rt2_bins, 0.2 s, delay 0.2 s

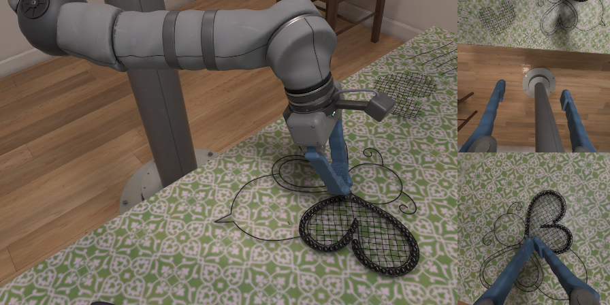R 719 -91 800, 32 12 -94, 34 -94 0, 0. L 409 77 1026, 0 0 -100, -18 -98 0, 124. Camera 913 -454 1280, -55 43 -71, 67 74 -8

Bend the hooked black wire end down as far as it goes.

0 128 131 123 128 128 128 255 128 128 128 128 128 128 0
